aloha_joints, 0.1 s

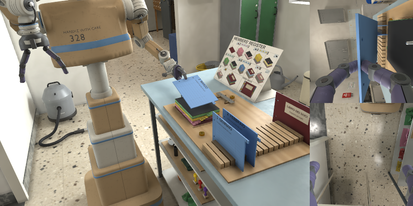R joints 126 7 -126 61 -84 46 44, 469 -217 394, 0 0 -100, 0 100 0, 126, tips 0 -74 146, 0 74 147. L joints -47 9 27 106 -17 30 16, 279 421 161, 100 -5 -2, -2 3 -100, 0, tips 0 6 145, 0 -7 146. Torso joints 653. Base. Camera 1416 -106 679, -85 26 -46, 34 94 -10
[-0.813, 0.164, 0.464, 1.850, -0.292, 0.529, 0.275, 0.00, 0.000, 0.006, 0.145, 0.000, -0.007, 0.146, 2.202, 0.124, -2.201, 1.056, -1.463, 0.795, 0.771, 1.00, 0.000, -0.074, 0.146, 0.000, 0.074, 0.147, 0.653, 0.000, 0.000, 0.000]

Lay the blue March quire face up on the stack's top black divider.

[-0.820, 0.162, 0.468, 1.783, -0.295, 0.613, 0.280, 0.00, 0.000, -0.020, 0.128, 0.000, 0.033, 0.114, 2.202, 0.124, -2.201, 1.056, -1.463, 0.795, 0.770, 1.00, 0.000, -0.074, 0.146, 0.000, 0.074, 0.147, 0.653, 0.000, 0.000, 0.000]
